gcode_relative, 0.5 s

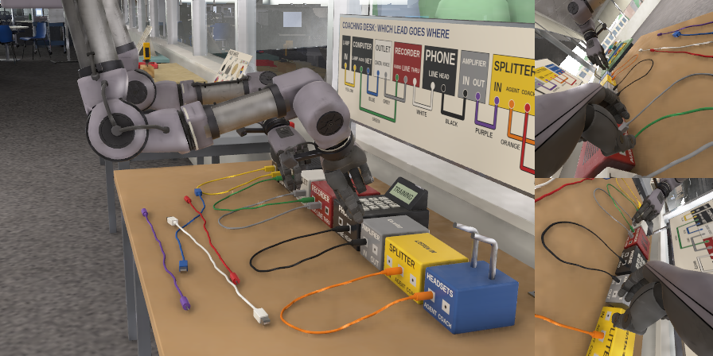R 503 -276 929, 40 -19 -90, 19 97 -12, 29, tips 15 25 124, 22 69 125, 5 69 125, -11 40 66, -27 38 60. L 474 114 878, 21 -21 -96, -4 98 -22, 29, tips 15 -25 124, 22 -69 125, 5 -69 126, -11 -40 66, -27 -38 60. Base. Camera 139 -1344 1291, 18 95 -26, 98 -19 0

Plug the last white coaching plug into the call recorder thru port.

T1 G91 G1 X0.0 Y0.0 Z0.0 A0.0 B0.0 C0.0 S29.6
T2 G91 G1 X-14.9 Y2.5 Z13.2 A0.0 B0.0 C0.0 S29.0
